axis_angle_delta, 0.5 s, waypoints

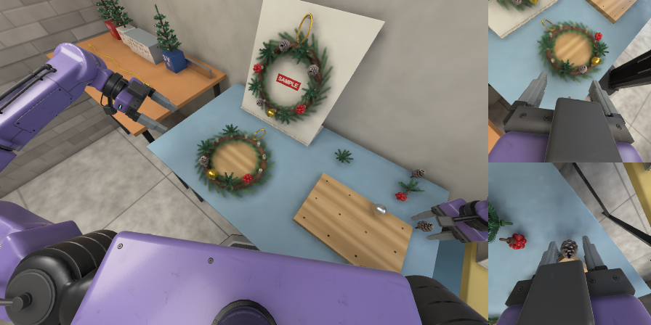R 281 -538 34, 0 0 -100, -91 -42 0, 49. L 462 297 206, 2 -71 -71, -100 -3 1, 84. Base. Camera 118 9 568, 51 7 -86, 13 -99 0

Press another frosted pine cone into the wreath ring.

right position: 0.0 0.0 -0.4; rotation: -0.25 -0.96 -0.13 0.2; gripper: 4.1
left position: 0.0 0.0 0.0
base: 0.0 0.0 0.0
